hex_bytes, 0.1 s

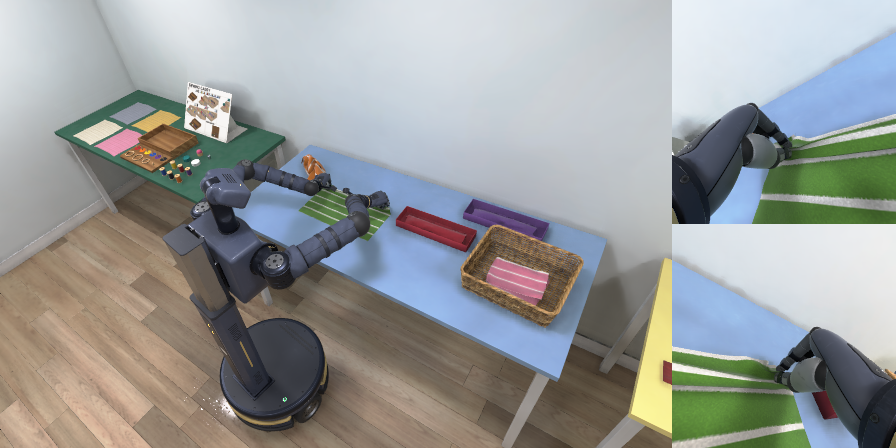R 93 1302 1480, 33 91 26, 78 -42 47, 0, tips 13 39 126, 16 52 126, 6 44 67, -10 42 60, -22 41 54. L -167 1305 1658, 16 91 39, -23 42 -88, 0, tips 11 -41 125, 17 -51 125, 7 -45 62, -10 -43 56, -22 -42 51. Base. Camera 1336, -7 69 72, 99 10 0

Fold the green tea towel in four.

7FF8048027F4800800FFF8008008008008008008008008008008008008008008008007F980580B8067FDFFF800800800800800800800800800800800800800800800800800800
